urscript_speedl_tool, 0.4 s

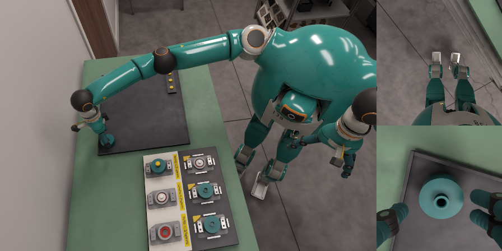R -327 853 480, 2 100 0, -47 0 88, 63, tips 0 -41 145, 12 39 147, -12 40 146. L 356 609 279, 0 100 0, -87 0 49, 126, tips 0 75 145, 12 -74 147, -12 -74 147. Base. Camera 916, 0 85 53, 100 -1 0

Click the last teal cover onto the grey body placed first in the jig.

speedl(in_tool([-0.002, 0.005, 0.027, -0.01, 0.02, -0.02]), a=5) # right
rq_move(126) # right
set_thumb([0.000, 0.000, 0.000]) # right
set_index([0.000, 0.000, 0.000]) # right
set_middle([0.000, 0.000, 0.000]) # right
speedl(in_tool([0.000, 0.000, 0.000, 0.00, 0.00, 0.00]), a=5) # left
rq_move(0) # left
set_thumb([0.000, 0.000, 0.000]) # left
set_index([0.000, 0.000, 0.000]) # left
set_middle([0.000, 0.000, 0.000]) # left
set_base([0.000, 0.000, 0.000])
